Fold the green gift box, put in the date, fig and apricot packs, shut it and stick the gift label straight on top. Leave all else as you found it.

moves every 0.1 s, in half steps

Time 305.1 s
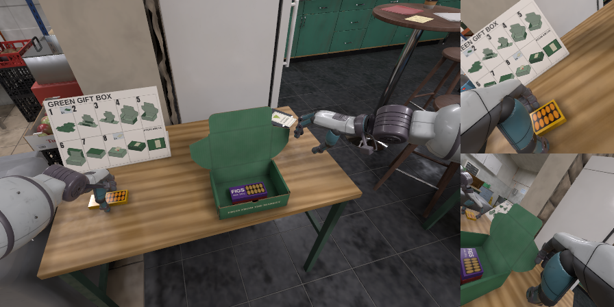C543 R563630409469591528433458561056t521519653i530596655m506596654e696573321 L385674384500600500520500402072t521488653i530396655m506396654e387569255

Lt500496500i500502500m500502500
Lt500493500i500505500m500505500
Lt500490500i500509500m500509500
Lt500489500i500511500m500511500
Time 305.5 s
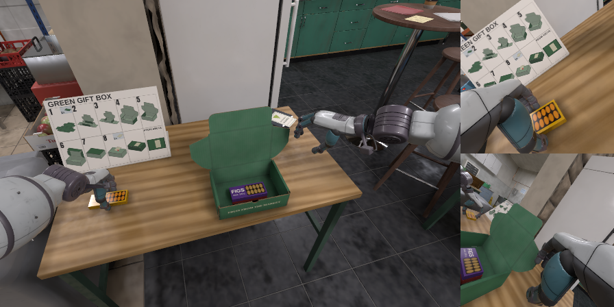C543 R563631409469591528433458561056t521519653i530596655m506596654e696573321 L385674384500600500520500402058t521480653i530402655m506403654e387569255

Lt500490500i500512500m500511500
Lt500502500i500507500m500506500
Lt501493499i499504499m500502499
Lt502480497i499509498m500504498
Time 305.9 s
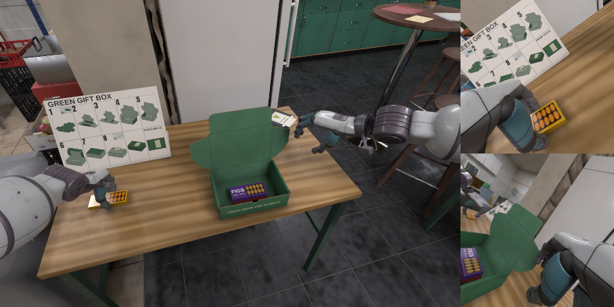C543 R563631409469591528433458561056t521519653i530596655m506596654e696573321 L385674384500600500520500402051t521479653i530408654m505407654e387569255

Lt502471494i499514497m501506498
hold
L498504501t502471493i500519496m500511497
Lt502472494
hold
L500498500
L500476500
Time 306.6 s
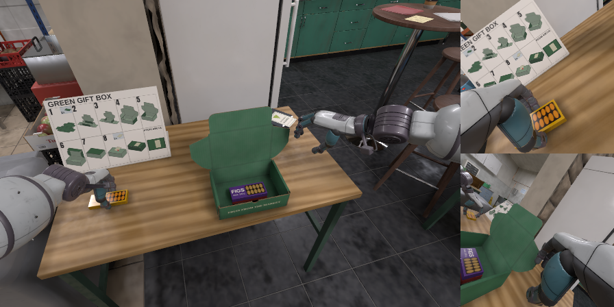C543 R563631409469591528433458561056t521519653i530596655m506596654e696573321 L385674384500600500520500402049t521477653i530408654m505407654e387569256

L503450498
L521436495
L547442490
L577456489
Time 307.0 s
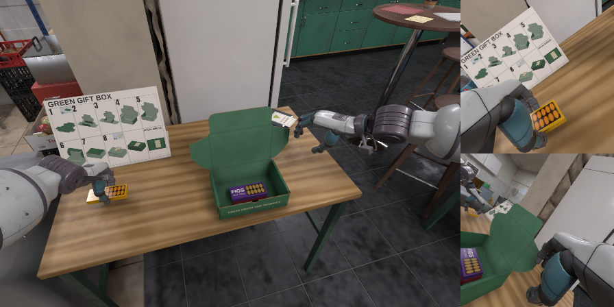C543 R563630409469591528433458561056t521519653i530596655m506596654e696573321 L390664383500600500520500402049t521477653i530408654m505407654e386565251

L596464488e496488491
L609474487499498498500e499492498
L608474485e500496500
L608478485e502502506
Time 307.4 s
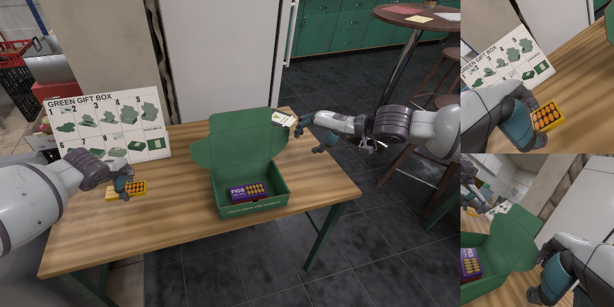C543 R563631409469591528433458561056t521519653i530596655m506596654e696573321 L411657380500600500521500402049t521477653i530408654m505407654e385564250

L608476488e505504514
L609474487e505504518
L611474485e506504523
L611476485e510508532
